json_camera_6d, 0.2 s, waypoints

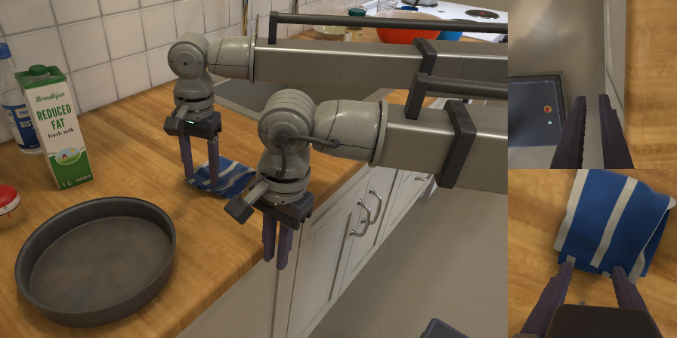R -103 11 747, 0 81 58, 92 23 -31, 45. L 33 136 584, -3 80 60, -78 -39 48, 14. Camera 1398, 3 -80 -59
{"right": {"position": [-0.103, 0.011, 0.747], "rotation": [0.386, -0.537, 0.750, 0.922, 0.228, -0.312], "gripper": 0.045}, "left": {"position": [0.033, 0.136, 0.584], "rotation": [-0.620, 0.455, -0.639, -0.785, -0.387, 0.485], "gripper": 0.014}}

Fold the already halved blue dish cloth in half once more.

{"right": {"position": [-0.105, 0.011, 0.746], "rotation": [0.384, -0.537, 0.751, 0.923, 0.227, -0.310], "gripper": 0.045}, "left": {"position": [0.033, 0.136, 0.584], "rotation": [-0.620, 0.455, -0.640, -0.784, -0.387, 0.485], "gripper": 0.014}}
